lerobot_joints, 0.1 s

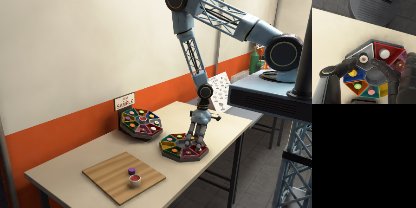R joints -10 61 -14 138 -39 -22 -62, 413 -26 57, -1 3 -100, -21 98 3, 37, tips 0 -31 176, 30 119 162, 0 29 178, -30 122 159. Torso joints 751. Camera -190 1100 717, 59 -73 -34, -77 -64 1
{"j1.pos": -10.0, "j2.pos": 61.1, "j3.pos": -14.2, "j4.pos": 137.7, "j5.pos": -39.3, "j6.pos": -22.5, "j7.pos": -62.2, "grip.pos": 24, "thumb_x.pos": 0.0, "thumb_y.pos": -31.2, "thumb_z.pos": 175.7, "index_x.pos": 30.3, "index_y.pos": 119.2, "index_z.pos": 161.9, "middle_x.pos": 0.0, "middle_y.pos": 28.8, "middle_z.pos": 178.0, "ring_x.pos": -30.3, "ring_y.pos": 122.4, "ring_z.pos": 159.1, "t1.pos": 750.6}

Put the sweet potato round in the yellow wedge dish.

{"j1.pos": -9.9, "j2.pos": 60.9, "j3.pos": -14.2, "j4.pos": 137.9, "j5.pos": -39.4, "j6.pos": -22.4, "j7.pos": -62.2, "grip.pos": 24, "thumb_x.pos": 0.0, "thumb_y.pos": -31.3, "thumb_z.pos": 175.6, "index_x.pos": 30.3, "index_y.pos": 124.2, "index_z.pos": 157.9, "middle_x.pos": 0.0, "middle_y.pos": 29.1, "middle_z.pos": 177.9, "ring_x.pos": -30.3, "ring_y.pos": 124.6, "ring_z.pos": 157.2, "t1.pos": 750.6}
